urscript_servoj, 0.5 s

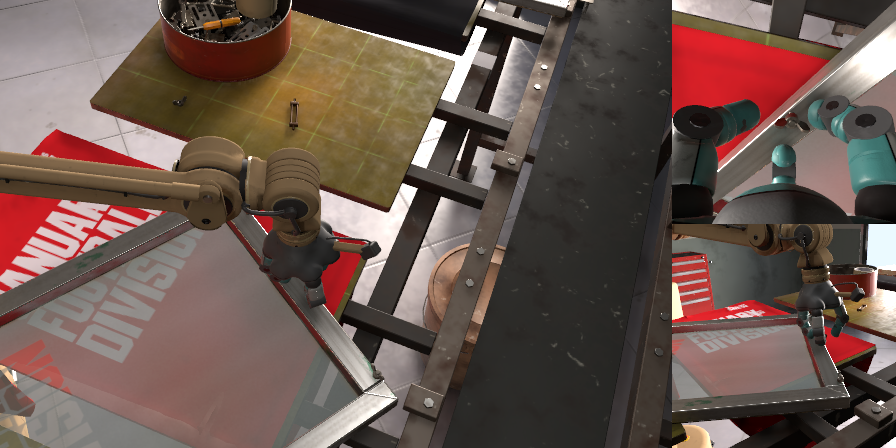R joints 23 81 97 0 84 130, 780 -321 55, 10 -4 -99, -89 -45 -7, 44, tips 0 -32 120, 28 16 120, -28 16 119. Torso joints 228. Camera 542 -850 1001, 27 52 -81, 92 -39 6
servoj([0.4062, 1.4166, 1.6984, 0.0051, 1.4644, 2.2706])
rq_move(170)
set_thumb([0.000, -0.032, 0.120])
set_index([0.028, 0.016, 0.120])
set_middle([-0.028, 0.016, 0.119])
set_torso([0.228])

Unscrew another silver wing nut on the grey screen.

servoj([0.4072, 1.4206, 1.6940, -0.0017, 1.4648, 2.3333])
rq_move(211)
set_thumb([0.000, -0.020, 0.120])
set_index([0.017, 0.010, 0.120])
set_middle([-0.019, 0.011, 0.120])
